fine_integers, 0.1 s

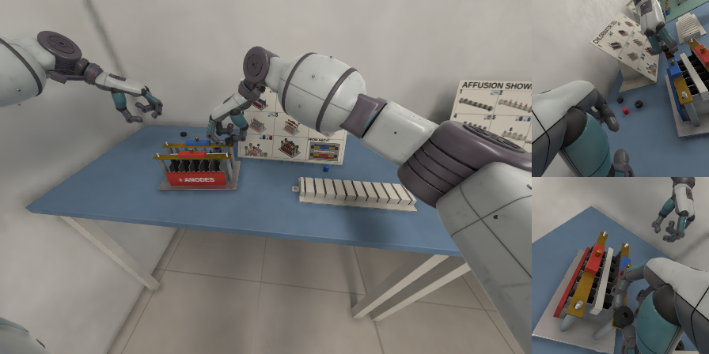R 709 342 112, 0 0 -100, -18 98 0, 3, tips 10 41 133, 40 74 135, 9 55 88. L 689 672 153, 11 -10 -99, -70 70 -14, 18, tips 25 -32 134, 25 -85 135, 9 -55 92. Camera 256 31 419, 71 28 -65, 37 -93 0
70902,34233,11234,-2775,31280,-46,343,998,4081,13315,4032,7446,13481,852,5481,8800,68928,67232,15285,-11772,28396,-2001,1775,2453,-3160,13362,2539,-8499,13472,874,-5451,9247

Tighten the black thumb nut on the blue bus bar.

70866,34256,11230,-2782,31277,-51,0,1645,4328,13114,3576,7150,13286,854,5481,8769,68916,67240,15285,-11773,28395,-2002,1842,2454,-3151,13363,2546,-8571,13468,875,-5453,9258
